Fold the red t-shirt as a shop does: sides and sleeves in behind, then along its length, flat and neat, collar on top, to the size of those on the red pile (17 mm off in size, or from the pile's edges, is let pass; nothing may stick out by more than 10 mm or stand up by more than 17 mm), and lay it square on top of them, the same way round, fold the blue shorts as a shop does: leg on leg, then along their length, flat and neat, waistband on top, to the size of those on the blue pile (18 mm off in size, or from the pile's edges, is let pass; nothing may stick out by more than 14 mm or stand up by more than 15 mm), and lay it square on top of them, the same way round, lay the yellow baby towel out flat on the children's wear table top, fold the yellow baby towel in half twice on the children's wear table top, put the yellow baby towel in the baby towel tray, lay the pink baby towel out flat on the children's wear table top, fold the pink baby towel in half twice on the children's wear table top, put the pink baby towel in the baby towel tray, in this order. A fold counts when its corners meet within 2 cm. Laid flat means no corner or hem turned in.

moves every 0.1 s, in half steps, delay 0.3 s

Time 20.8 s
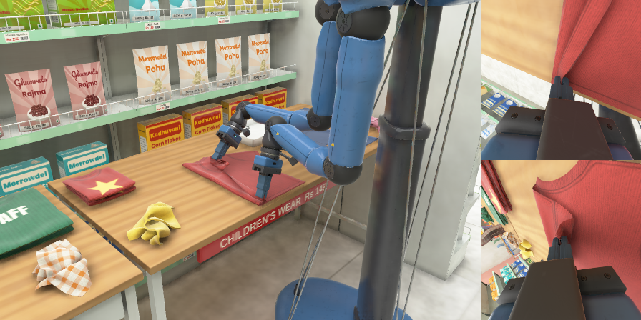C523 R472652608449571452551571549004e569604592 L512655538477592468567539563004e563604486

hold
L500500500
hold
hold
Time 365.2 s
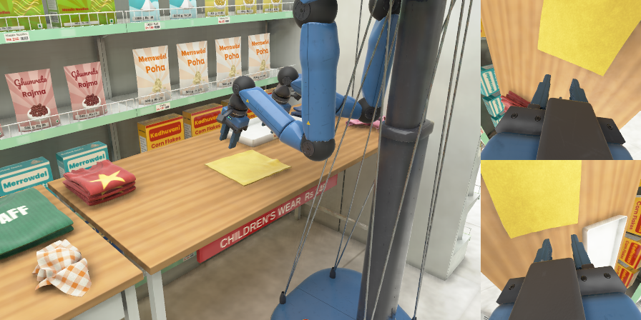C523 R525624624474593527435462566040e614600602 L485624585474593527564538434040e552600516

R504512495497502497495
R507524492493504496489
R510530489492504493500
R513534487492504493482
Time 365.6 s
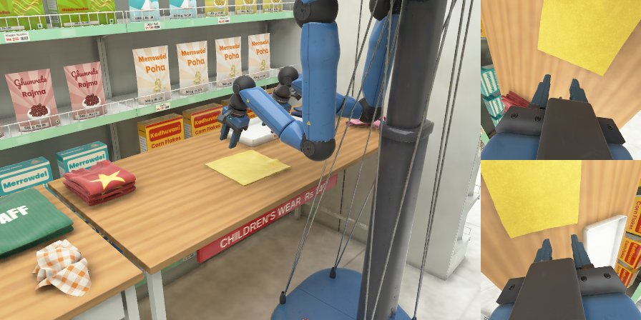C523 R526626624475593527435464567040e614600602 L485624585474593528564538434040e552600516

R513536487490504492500
R513540485489504490491
R513540487489506490500
R512540489487506489494
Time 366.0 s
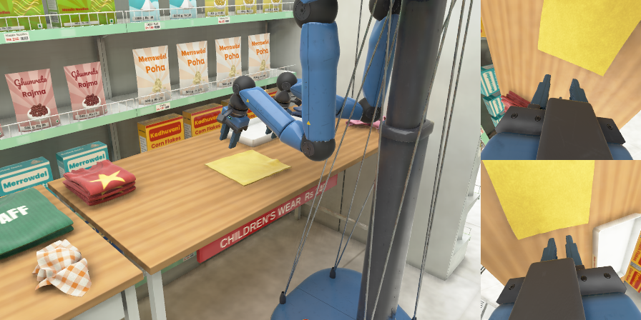C523 R528634621482596520436473572015e615600601 L485624585474593528564538434040e552600516

R510540489487506489500
R510540491487506489495
R506538494491504490500
R504534495492502493500
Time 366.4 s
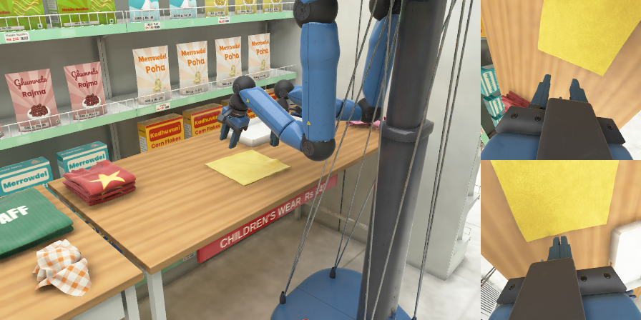C523 R531642619490599512437484576003e614600602 L485624585474593528564538434040e552600516

R503530497495502496500
R503528497497502497500
R503526497496500499500
R503522499
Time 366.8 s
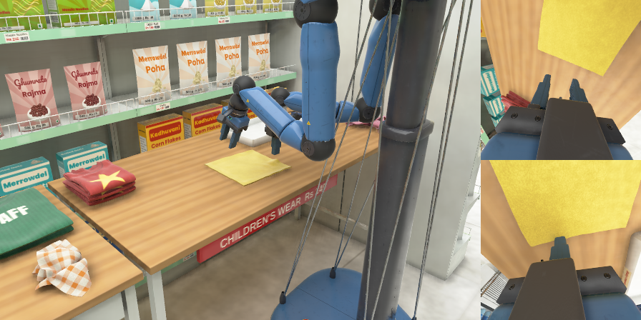C523 R532650617496600506438493578000e613600602 L485624585474593528564538434040e552600516

R503518499499500497500
R501516498499500497500
R500512500498500499500
R500510500498500499500
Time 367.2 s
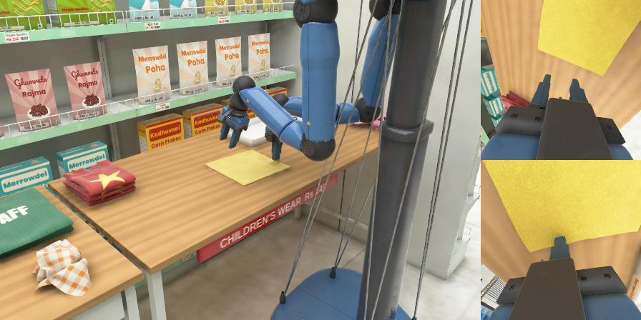C523 R532656617498600504438495579000e613600602 L485624585474593528564538434040e552600516

hold
hold
hold
R500494500 L493502508496500499500
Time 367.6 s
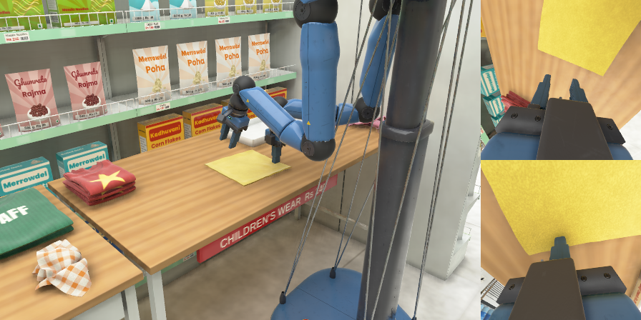C523 R532658617498600503438496579000e612600602 L485624585474593528564538434040e552600516

R500488500 L487506519493502496500
R499486502 L483510526494502494500
R499484502500500500514 L482510528492502493500
R497480501500500500507 L480510529492504493500
R497478503500500500508 L479512531492504491500
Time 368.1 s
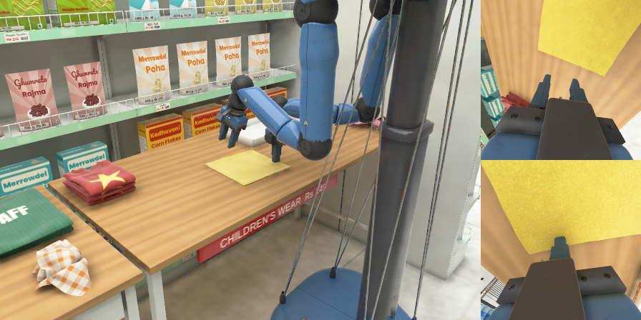C523 R532656617498600503438496579000e612600602 L483625588476594525565534432040e547600521

R496478505498500499500 L478514533491502490500
R492476510497500497509 L478516535489504490500
R485472520497500497500 L478516533489504490500
R475470530495500496506 L478516533489504490500
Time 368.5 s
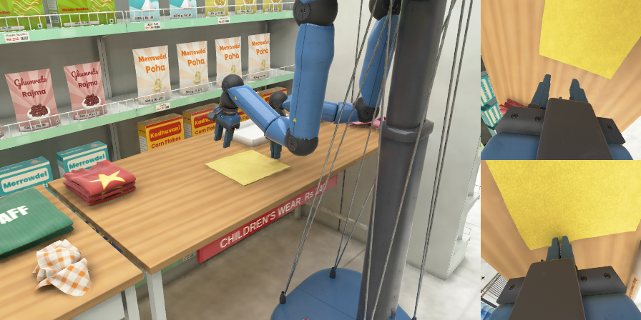C523 R532652618498600503438496579004e611600602 L478628594483597519565526428040e538600530

R468470538495500496500 L479518531489504490500
R466472545495500496506 L480520527489504490500
R465480547495500496500 L481520525489504490500
R466486544496500494504 L483520524490504492500
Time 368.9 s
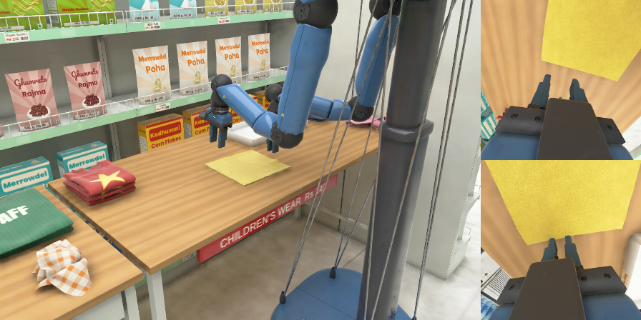C523 R527646623500600500438501579019e603599605 L473632602491599510564514425040e529597541

R470494538496500494500 L486522523492504493500
R473500535497502497503 L489522521492502493500
R474504533496502499500 L489520520491502495500
R475506532496502499500 L490520518491502495500
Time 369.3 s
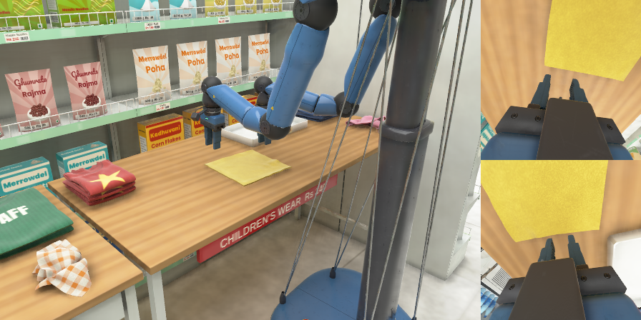C523 R520642633504600495438506579029e591595611 L469637608499600502563502422040e522593549

R478508528497502497500 L490520516494502494500
R480510527497500497507 L491518514494502494500
R481512525496500499500 L492518510495502496500
R484514522498502499500 L495516509495502496500
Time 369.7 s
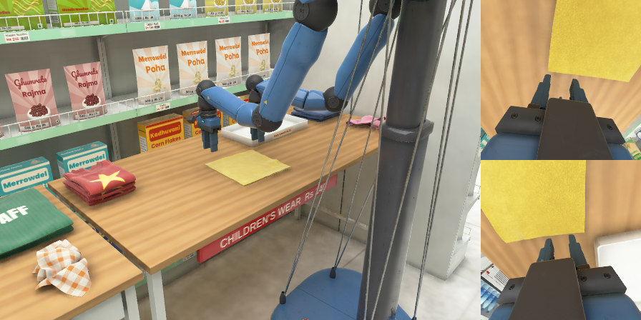C523 R513643641507599492440511579032e583592616 L467643612504600494561493421040e517589555

R485514518499502497500 L496512507495502496500
R486512516 L496510505
L499506502498500499500
hold
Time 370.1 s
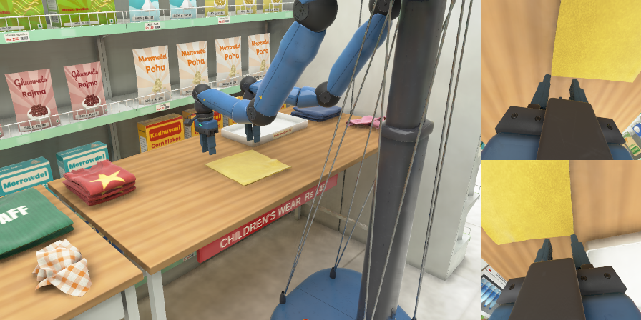C523 R510646646508599490441513579039e578588620 L465646615508599490559488421040e513585560

hold
hold
R500512500 L501512498
R497526501 L500526500
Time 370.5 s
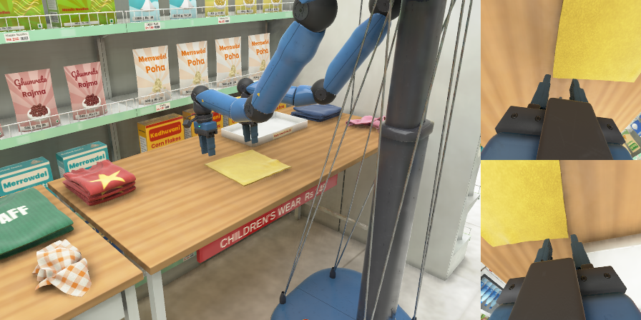C523 R509647647509599489441514579039e577587620 L465647615508599489559486421040e512585561

R499532502 L499530502
R502532501 L499530502
R502528501 L502528501
R500522500 L503522499
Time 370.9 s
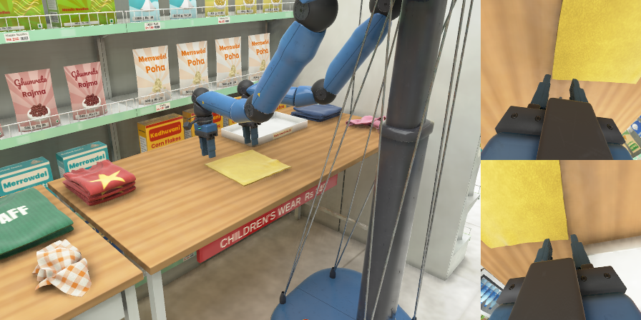C523 R508651647509599489441514579039e576587621 L465651615508599489559486421040e512585561

R501516498 L501516498
R501510498500500500496 L500512500500500500494
R501506498498500499500 L501508498498500499500
R501502498496500499491 L503502497498500499490
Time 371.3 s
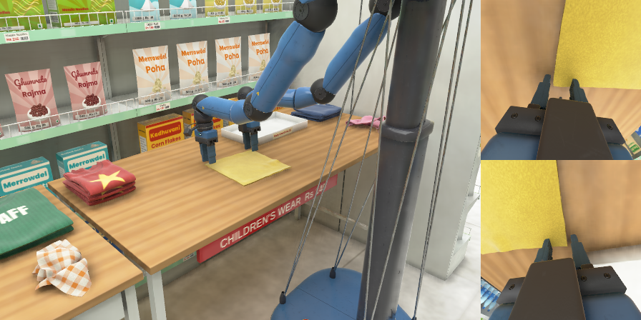C523 R509658647509599489441514579039e576587621 L465657615508599489559486421040e512584562

R501500496 L503500497499500497500
R503500497499500497492 L503500497497500497493
R504500495497500497500 L502498494
R503500497496500499494 L501498496498500499497
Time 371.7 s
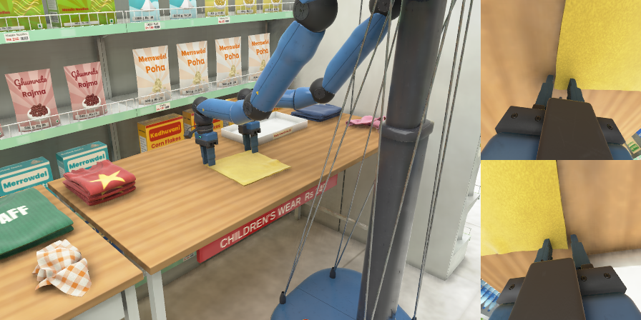C523 R509658647509599488441516579030e575586621 L466658615509599488559485421030e511584562

R503500497496500499500 L501500496497500497500
R504500495497500497496 L503500497497500497494
R504500495 L504502495496500499500
R502500494498500499495 L504502495496500499496
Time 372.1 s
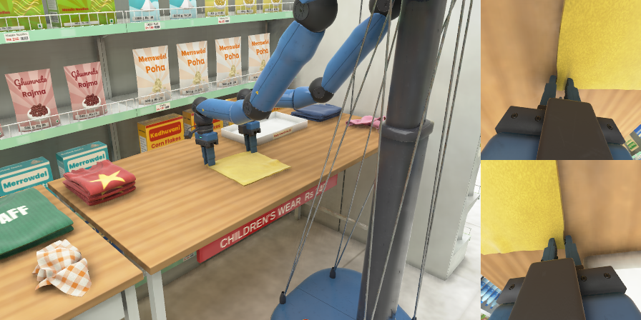C523 R509659646511598486441518579020e574586622 L466658614510598486559482421020e510583563

R501500496496500499500 L501500496
R503500497497500497497 L501500496499500497497
R503502497 L504500495497500497500
R504504495499500497500 L503500497496500499495
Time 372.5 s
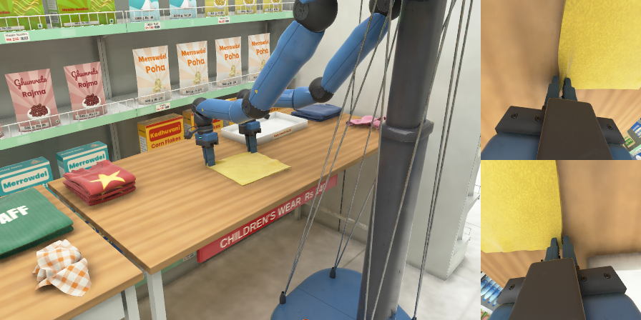C523 R510659645512598483441521578011e574585622 L467658613512598483559479422011e510582563

R504502495497500497500 L503502497
R504504495 L503502497499500497500
R503504497498500499500
hold
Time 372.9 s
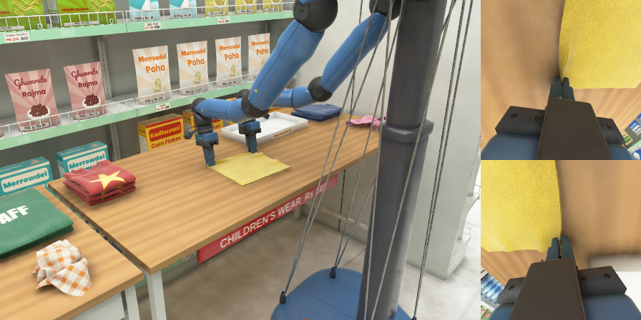C523 R510658645514597482442523578008e573585622 L467658612513597481558477422004e510582564

hold
hold
hold
R499502502
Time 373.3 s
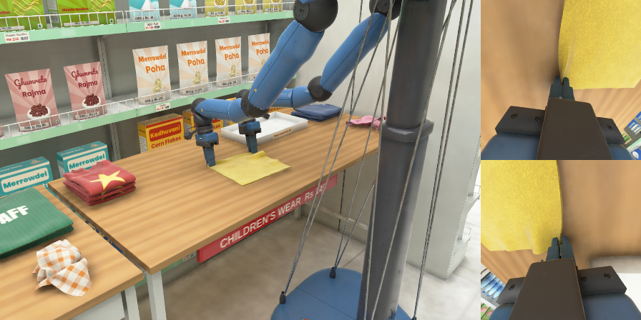C523 R511658644514597481442524578008e573585622 L467658612514597481558476422004e510582564

R498502506
R495502509
R494502513
R492504512
R492502510
R493502508
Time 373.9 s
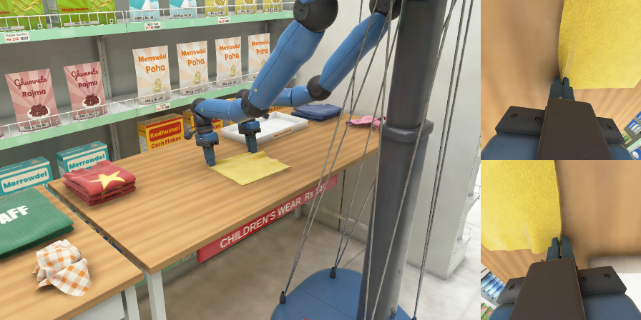C523 R510658645515597480442524578008e572583624 L467658612514597481558476422004e510582564

R495502509500500500507
R495502509
R496500507
R497496503
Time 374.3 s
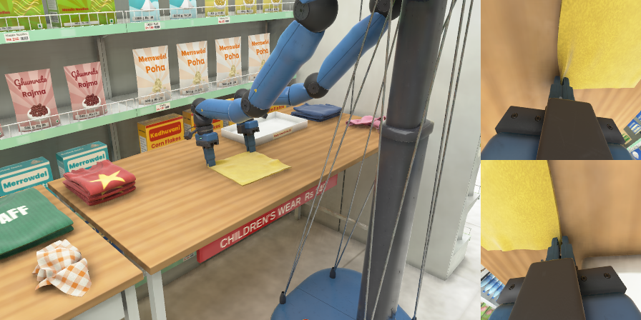C523 R508658647515597480442525578008e569581625 L467658612514597481558476422004e510582564

R499492502502500501511
R500492500505500504500
R501494498507500504507
R501492496510500508500
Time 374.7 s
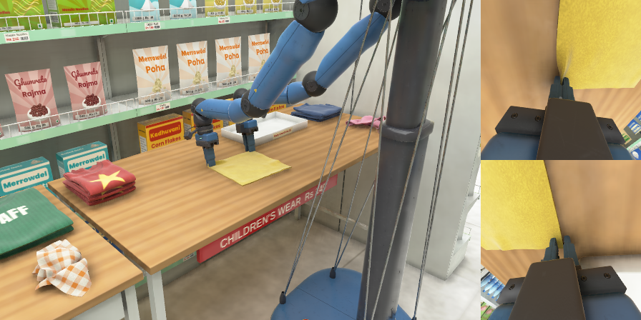C523 R508658648515597480442525578021e569581626 L467659612514597481558476422004e510582564

R502490494512500508507
R504490495512500508500
R504492495512500508505
R502492494510500508500
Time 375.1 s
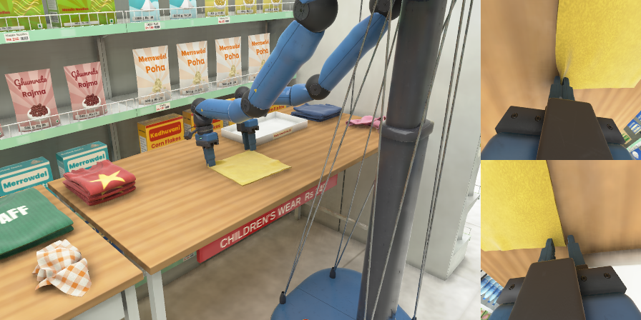C523 R508656648509599488441516579035e574586622 L467658612515597481558476422004e510582564

R501494496506500506500
R501496498503500503500
R500498500
hold
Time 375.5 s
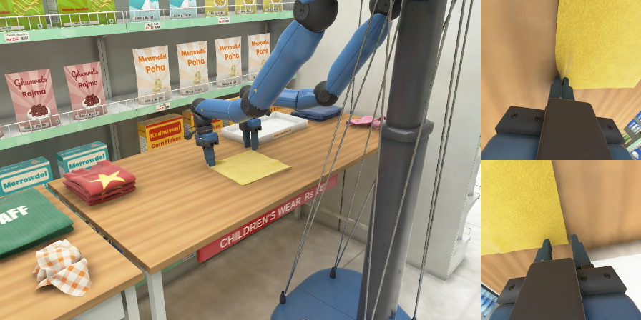C523 R509654647504600495440506580040e580590618 L467658612514597481558476422004e510582564

hold
hold
R497510501
R495520503
R497520503
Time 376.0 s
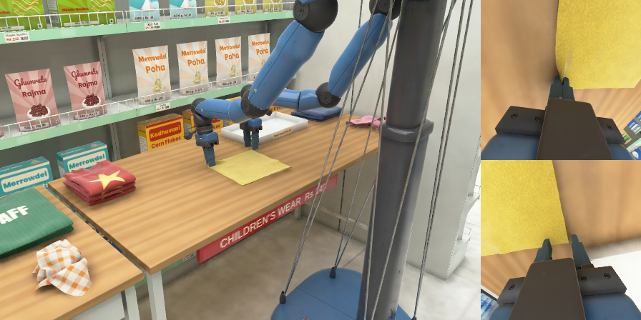C523 R509654647503600496440505580040e580590618 L467658612514597481558476422004e510582564

R497516501
R500512500
R501506498500500500495
R503504497
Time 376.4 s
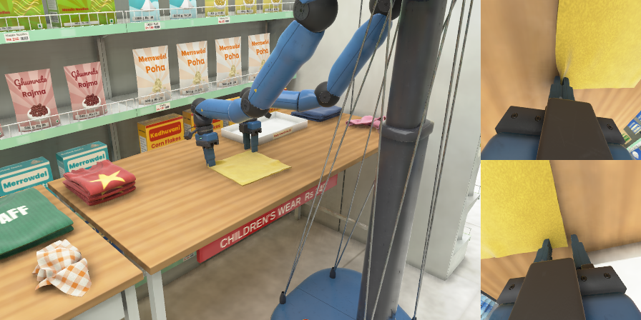C523 R508658647504600496440506580040e579589618 L467658612514597481558476422004e510582564

R503502497498500499491
R504502495
R503502497499500497493
R503502497
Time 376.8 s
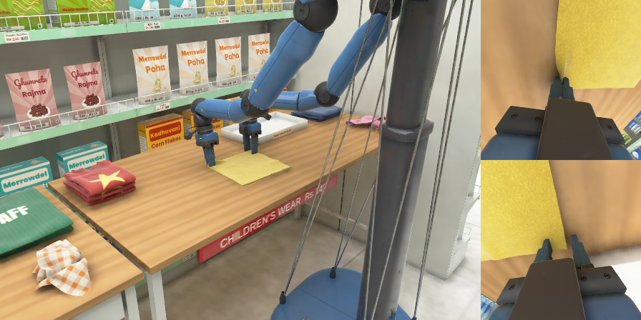C523 R508659647504600495440506580032e579589618 L467658612514597481558476422004e510582564

R503502497499500497496
R504502495496500499500
R504502495496500499494
R503502497499500497500
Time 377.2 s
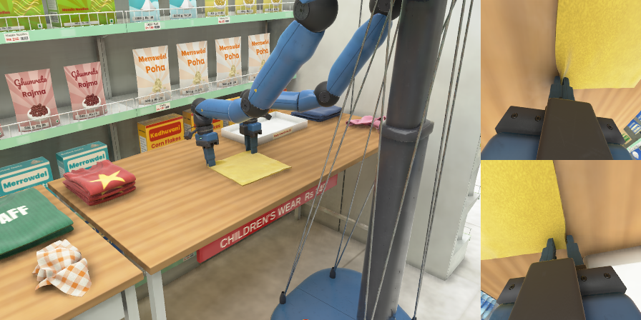C523 R509659646505600494441508580021e579589618 L467658612514597481558476422004e510582564

R503502497499500497496
R503502497497500497500
R503502497497500497497
R504502495
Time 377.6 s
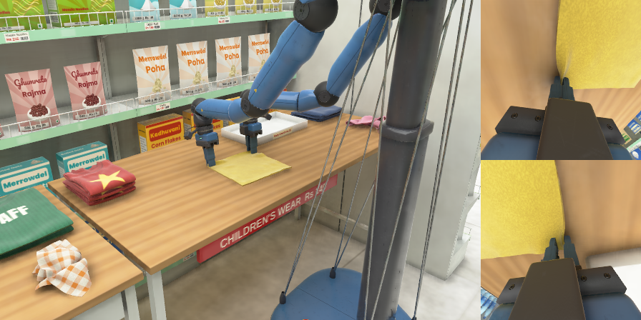C523 R509659645506600492441510580012e579589618 L467658612514597481558476422004e510582564

R504502495498500499495
R504502495
R504504495497500497500
hold
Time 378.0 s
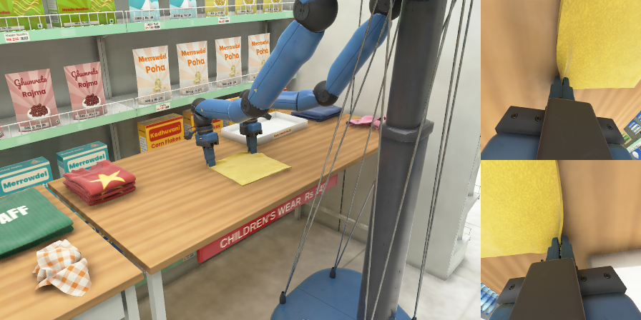C523 R510659644508599490441512580003e578589619 L467658612514597481558476422004e510582564

hold
R503502499500500500500
hold
hold
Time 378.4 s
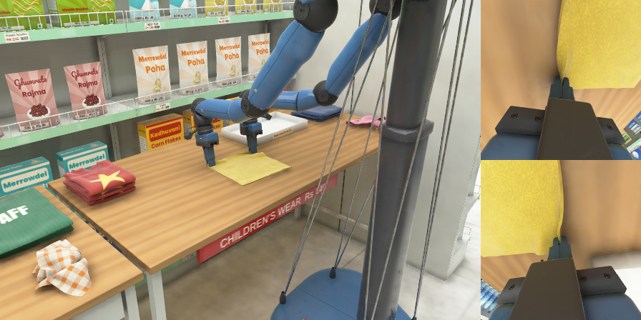C523 R510659644509599489441514579003e578588619 L467658612514597481558476422004e510582564

hold
R501500498 L500496500
R501494498 L501492498501500503500
R501490498500498500500 L501490498503498503500
R500488500 L503488499503498503500
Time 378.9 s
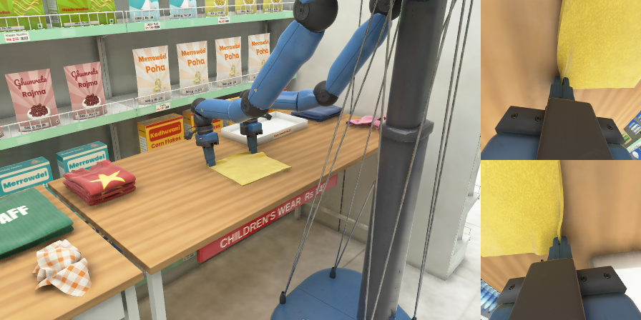C523 R510659644508599489441514580003e578589619 L467658612514597481558476422004e510582564

R500486500500498500500 L503486499503500503500
R501484498 L503486497505500504500
R499484497500498500500 L503486499505498504500
R498482499 L503484499505498504500
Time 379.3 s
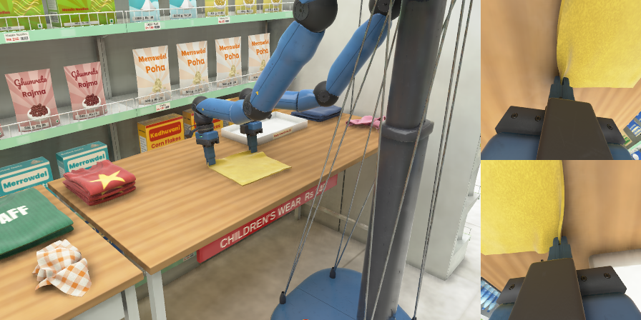C523 R510657644509599489440514579003e578589619 L468656612512598483559479422004e512584561

R498480499500498500500 L503482497505498504500
R498478499 L504478495505498504500
R501478496503498503500 L506476494507500504500
R504474495507500504500 L507474492509500505500
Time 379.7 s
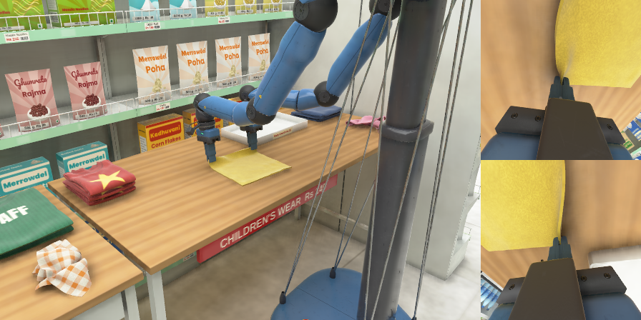C523 R510653643509599489439514578003e579589618 L468653611510599487561484422004e515587558

R508472490507500504500 L510474489508500507500
R511470487506500506500 L511472487508500507500
R514470484508500507500 L511470485508500507500
R517472480508500507500 L512472483508500507500
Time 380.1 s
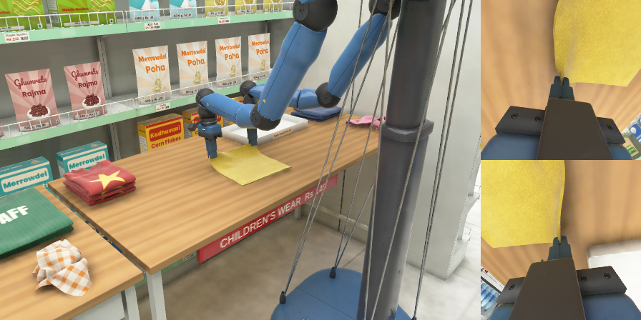C523 R511646642506600493438509578003e582591616 L470646609505600493562492422004e519591552

R515476480510500508500 L515476480508500507500
R518480479510500508500 L516478478510500508500
R519480475512500508500 L519480475512500508500
R522482473514500509500 L522482473512500508500
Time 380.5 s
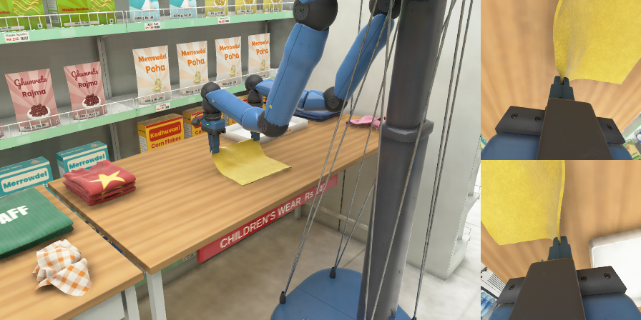C523 R514641639501600499438501579003e589594612 L472641606500600499562499422004e525595546

R524484472511500510500 L524484472513500511500
R525486470511500510500 L525486470513500511500
R523492470512500508500 L523492470511500510500
R522498472512498508500 L522498472512500508500
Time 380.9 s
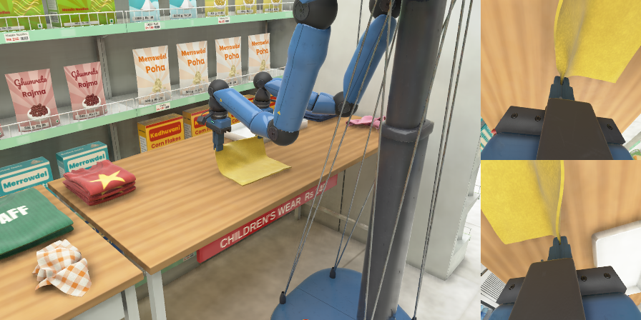C523 R518637633494599508438490578003e598598607 L477636600494599508562510422004e533598536

R522504472513500511500 L522504472514500509500
R523506470513500511500 L522506472513500511500
R522508472511500510500 L524508472513500511500
R522510473511500510500 L522510472511500510500
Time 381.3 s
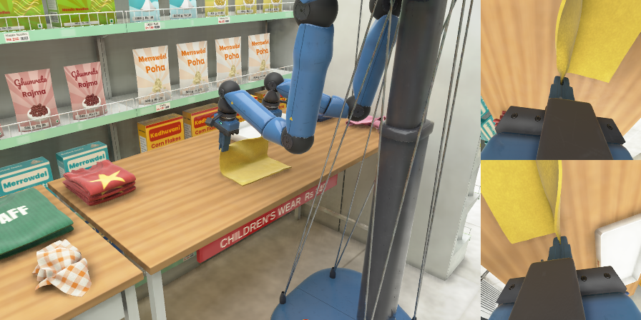C523 R523635627487598518439478576003e609600603 L482635594487598518561522424004e543600525

R521512475512500508500 L519510475511500510500
R518512477510500508500 L518510477512500508500
R516512478508500507500 L516512478510500508500
R515512480506500506500 L515512482508500507500
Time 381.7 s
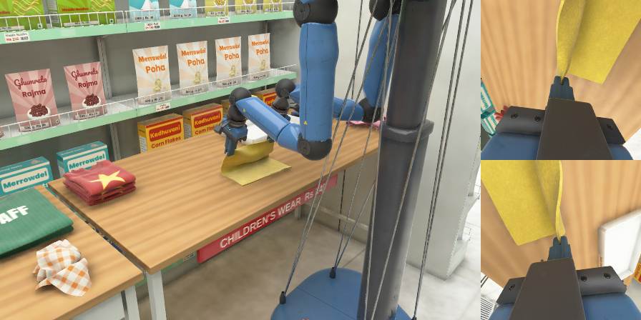C523 R528637620479594527442466574003e619600601 L487637587479594526558534426004e554600514

R514514484506500506500 L514514484506500506500
R513516485507500504500 L513514485506500506500
R511516485507498504500 L511514485507500504500
R511516487505498504500 L511514487507500504500
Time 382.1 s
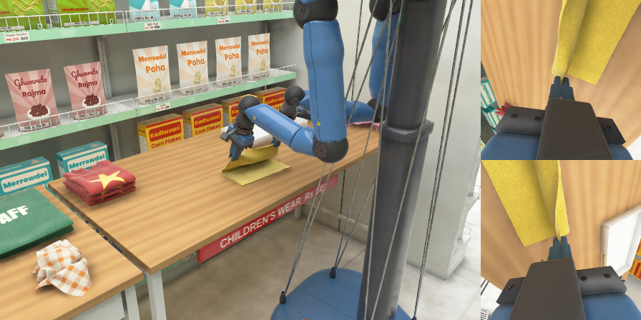C523 R532640616475591533444459572003e626600602 L491640583474591533556542429004e562597506

R508514488505500504500 L508516488505500504500
R508512490505500504500 L508514490505500504500
R507512492503500503500 L507514492505500504500
R507512492503500503500 L506512494505500504500
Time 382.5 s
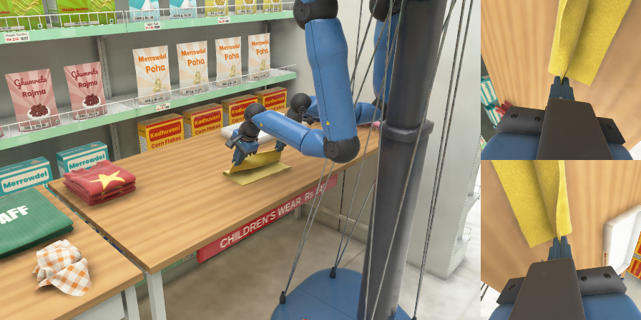C523 R534644612472589537445454569003e630600603 L493643580471588537555547431004e567595501

R504508495 L504506495
hold
hold
hold
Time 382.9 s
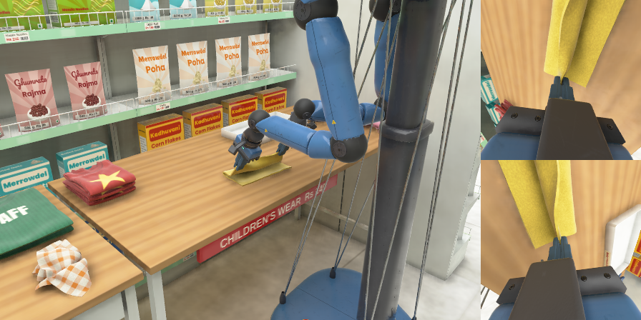C523 R536646611469587539446450568003e632599604 L494646578469586540554550432004e570594499

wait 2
R503502497 L503504499
R508506494502502501500 L503508499
R511508493 L505510497
R511510491 L506512496501502503500
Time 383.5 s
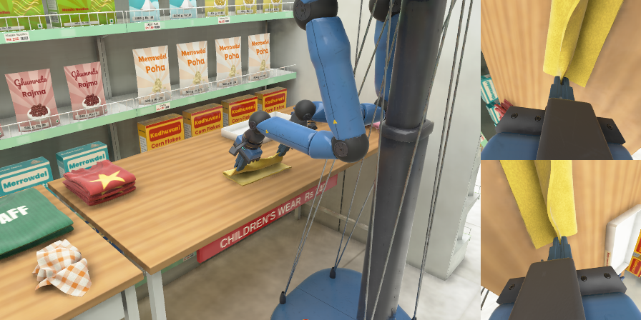C523 R536646610469587539446450568003e632599604 L494646578469586540554550432004e570594498

R511514491501500503500 L506514496
R511516491 L506516496502500501500
R510514489 L506516496502500501500
R510514489502502501500 L504514495503502503500
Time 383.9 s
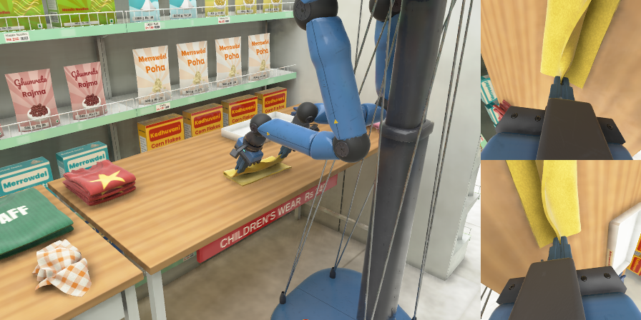C523 R538649609469586540447449568003e634599605 L495649577469586540553551432004e571593497

R510516491 L503514497
R506516494 L503514497
R504510495501500503500 L503510497502500501500
R504506495 L501508496
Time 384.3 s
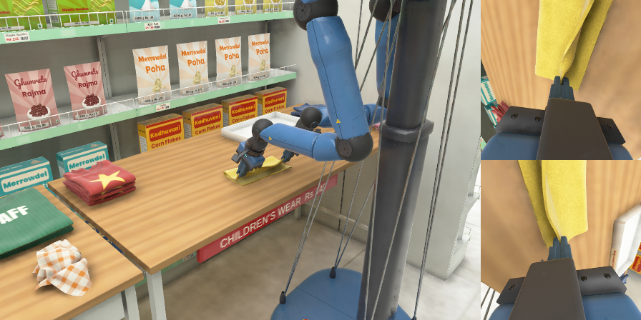C523 R541653606469585542448448568003e635599606 L497653576468585542552552432004e572592496

hold
R500502500
hold
hold
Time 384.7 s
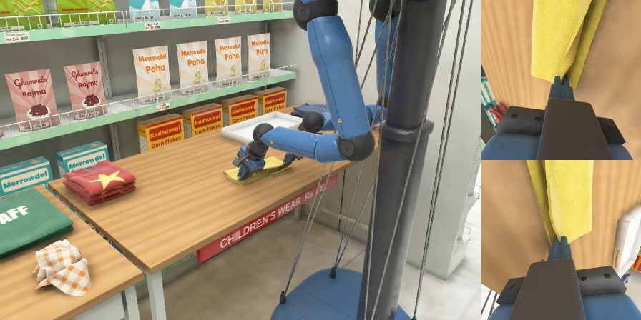C523 R541654605468585542448447567003e636599607 L497655575468585542552553433004e573592496

R500498500500500500515 L500500500500500500514
R500498500500500500511 L500500500500500500510
R500500500
hold
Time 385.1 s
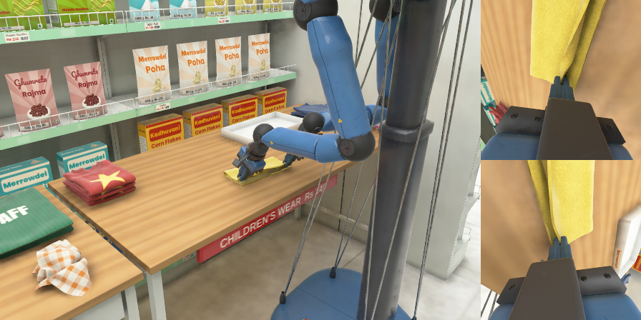C523 R541654605468585542448447567003e636599607 L497655575468585542552553433004e573592496

hold
hold
R500500500500500500510 L500498500500500500512
R501498498499500497500 L499496502
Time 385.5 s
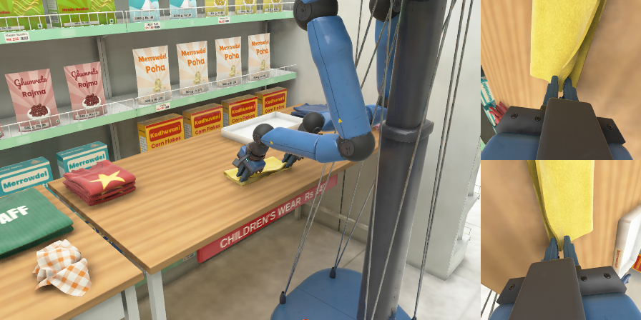C523 R541655605468585542448447567014e635599607 L497655575468585542552553433014e573592496

R501496498497500497518 L499494504498500499522
R503492499 L497492503497500497500
R503488497497500497500 L497490501495500496500
R503486497 L500488500
R501486496496500499500 L503486499498500499500
